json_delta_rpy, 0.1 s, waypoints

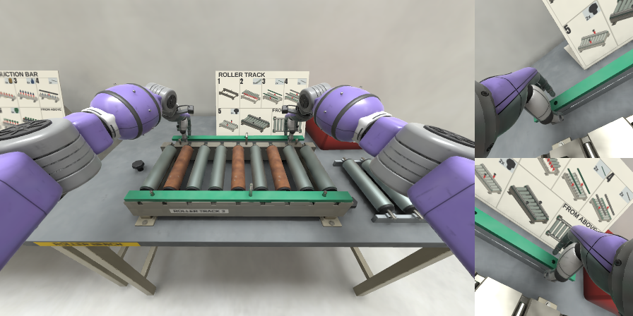R 775 -210 860, 0 0 -100, 100 0 0, 26, tips 15 19 125, 15 75 126, 6 44 74, -10 40 66. L 775 210 860, 0 0 -100, -100 -1 0, 27, tips 15 -18 124, 15 -76 126, 6 -44 74, -10 -40 66. Base. Head 0 39. Camera 202 0 1206, 78 0 -63, 0 -100 0

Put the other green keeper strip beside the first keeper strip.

{"right": {"position": {"x": -2.3, "y": -0.3, "z": 49.1}, "rotation": {"roll": 0.0, "pitch": 0.0, "yaw": 0.5}, "grip": 0.28, "thumb": {"thumb_x": 0.1, "thumb_y": 0.0, "thumb_z": 0.0}, "index": {"index_x": 0.0, "index_y": -0.1, "index_z": 0.0}, "middle": {"middle_x": 0.0, "middle_y": -0.1, "middle_z": -0.1}, "ring": {"ring_x": 0.0, "ring_y": -0.1, "ring_z": 0.0}}, "left": {"position": {"x": -1.8, "y": 0.3, "z": 49.2}, "rotation": {"roll": -0.3, "pitch": 0.0, "yaw": 0.2}, "thumb": {"thumb_x": 0.1, "thumb_y": -0.1, "thumb_z": 0.0}, "index": {"index_x": 0.0, "index_y": -0.7, "index_z": -0.7}, "middle": {"middle_x": 0.0, "middle_y": -0.1, "middle_z": 0.2}, "ring": {"ring_x": 0.0, "ring_y": -0.1, "ring_z": -0.7}}, "base": {"forward": 0.1, "left": 0.0, "turn_left": 0.0}, "head": {"pan": 0.0, "tilt": -0.2}}
